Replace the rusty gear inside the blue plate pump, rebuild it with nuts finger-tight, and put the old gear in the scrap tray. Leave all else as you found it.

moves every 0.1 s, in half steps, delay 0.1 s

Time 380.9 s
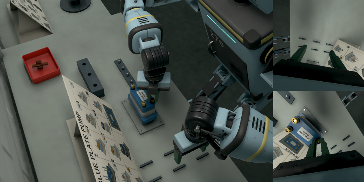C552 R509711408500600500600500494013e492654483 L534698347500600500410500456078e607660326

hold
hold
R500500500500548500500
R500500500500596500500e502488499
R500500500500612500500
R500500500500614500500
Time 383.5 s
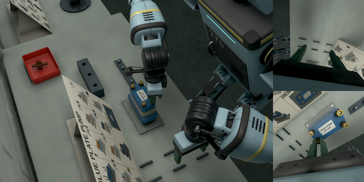C552 R509712408500600500513500599012e501632481 L534698347500600500410500456078e607660326

R503502501502570499500
R501502502502558499500
R501502502500544500500e513484495
R499502503500534500500
R501502502502520499500
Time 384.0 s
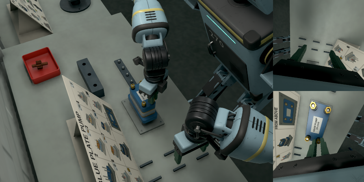C552 R509712408500600499563501577014e504628480 L534698347500600500410500456078e607660326

hold
hold
R501502502500500500515
R501502502500500500510
hold
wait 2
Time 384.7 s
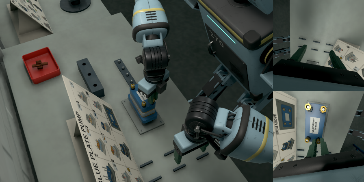C552 R509712408500600500568500573014e505628479 L534698347500600500410500456078e607660326

hold
R500496500
R500484500
R497468503500496500500
R487450516500486500500
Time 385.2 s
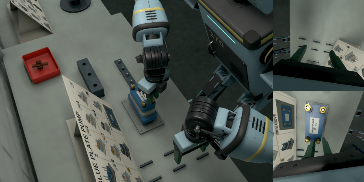C552 R509710408500600500568500573024e505626480 L534698347500600500410500456078e607660326

R476440536500474500540
R460446565500458500540
R446458588500444500540
R440468599500438500531
R437474602500436500500
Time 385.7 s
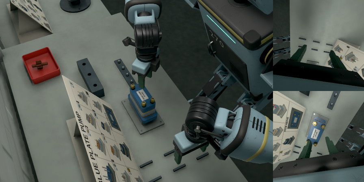C552 R499696424500600500537500593061e497622502 L534698347500600500410500456078e607660326

R438478606502436499500
R440480605502436499500e482512607
R445484592500436500500
R452488577500438500500
R467492555503438501500
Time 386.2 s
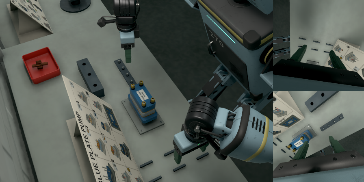C552 R484691451500600499477501597070e492627530 L534698347500600500410500456078e607660326

R479496533503442501500
R488498518502456499500
R494500511500472500500
R498500505500486500500
R500500500500496500500
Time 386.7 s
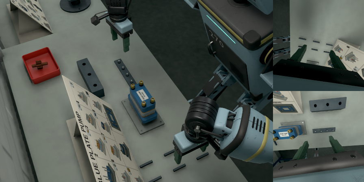C552 R479690459500600500440500580070e491630535 L534698347500600500410500456078e607660326

hold
hold
hold
hold
hold
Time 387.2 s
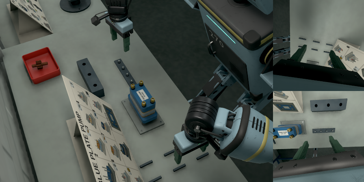C552 R479690459500600500440500580070e491630535 L534698347500600500410500456078e607660326

hold
hold
hold
hold
hold
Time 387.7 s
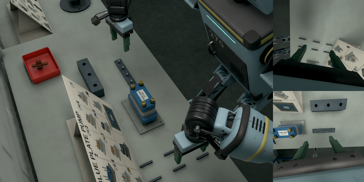C552 R479690459500600500440500580070e491630535 L534698347500600500410500456078e607660326

done
